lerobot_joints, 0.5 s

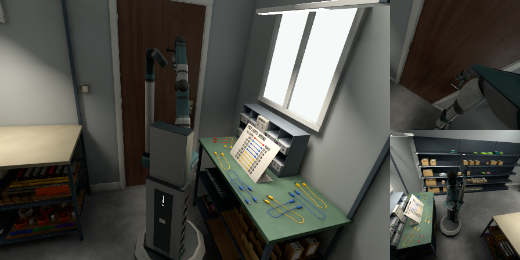R joints -35 21 26 96 0, 465 299 646, 0 0 -100, 82 57 0, 96, tips 15 -12 123, 21 106 124, 4 106 125. Torso joints 637. Base. Camera -1075 -507 918, 85 32 -41, 39 -92 10
{"j1.pos": -34.7, "j2.pos": 21.1, "j3.pos": 25.7, "j4.pos": 96.2, "j5.pos": 0.2, "grip.pos": 100, "thumb_x.pos": 15.1, "thumb_y.pos": -11.9, "thumb_z.pos": 123.1, "index_x.pos": 21.2, "index_y.pos": 105.6, "index_z.pos": 124.3, "middle_x.pos": 4.1, "middle_y.pos": 106.2, "middle_z.pos": 125.3, "t1.pos": 637.2, "forward.pos": 0.0, "left.pos": 0.0, "turn_left.pos": 0.0}

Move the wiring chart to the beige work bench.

{"j1.pos": -28.4, "j2.pos": 7.5, "j3.pos": 50.5, "j4.pos": 86.4, "j5.pos": 0.3, "grip.pos": 78, "thumb_x.pos": 15.1, "thumb_y.pos": 1.7, "thumb_z.pos": 124.4, "index_x.pos": 21.1, "index_y.pos": 93.6, "index_z.pos": 125.3, "middle_x.pos": 4.1, "middle_y.pos": 94.1, "middle_z.pos": 125.4, "t1.pos": 637.2, "forward.pos": 0.0, "left.pos": 0.0, "turn_left.pos": 0.0}
